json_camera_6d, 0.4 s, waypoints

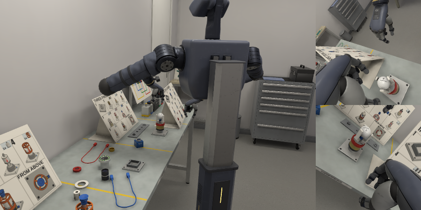R 217 74 1680, -3 96 27, -95 -11 29, 16, tips 15 25 124, 15 69 126, 7 43 74, -10 40 66, -21 39 60. L 0 -22 1611, -3 96 27, -73 16 -66, 39, tips 15 -9 124, 15 -84 125, 7 -43 74, -10 -40 66, -21 -39 60. Base. Camera 632, 2 -96 -26
{"right": {"position": [0.217, 0.074, 1.680], "rotation": [-0.305, 0.248, -0.920, -0.952, -0.108, 0.286], "gripper": 0.016, "thumb": [0.015, 0.025, 0.124], "index": [0.015, 0.069, 0.126], "middle": [0.007, 0.043, 0.074], "ring": [-0.010, 0.040, 0.066], "little": [-0.021, 0.039, 0.060]}, "left": {"position": [0.000, -0.022, 1.611], "rotation": [0.678, 0.213, -0.704, -0.735, 0.162, -0.658], "gripper": 0.039, "thumb": [0.015, -0.009, 0.124], "index": [0.015, -0.084, 0.125], "middle": [0.007, -0.043, 0.074], "ring": [-0.010, -0.040, 0.066], "little": [-0.021, -0.039, 0.060]}, "base": [0.000, 0.000, 0.000]}

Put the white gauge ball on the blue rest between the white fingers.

{"right": {"position": [0.217, 0.074, 1.680], "rotation": [-0.305, 0.248, -0.920, -0.952, -0.107, 0.287], "gripper": 0.016, "thumb": [0.015, 0.025, 0.125], "index": [0.015, 0.068, 0.125], "middle": [0.007, 0.044, 0.074], "ring": [-0.010, 0.040, 0.066], "little": [-0.021, 0.039, 0.059]}, "left": {"position": [-0.014, -0.024, 1.596], "rotation": [0.677, 0.210, -0.705, -0.735, 0.162, -0.658], "gripper": 0.039, "thumb": [0.015, -0.010, 0.124], "index": [0.015, -0.084, 0.125], "middle": [0.007, -0.043, 0.074], "ring": [-0.010, -0.040, 0.066], "little": [-0.021, -0.039, 0.059]}, "base": [0.000, 0.000, 0.000]}
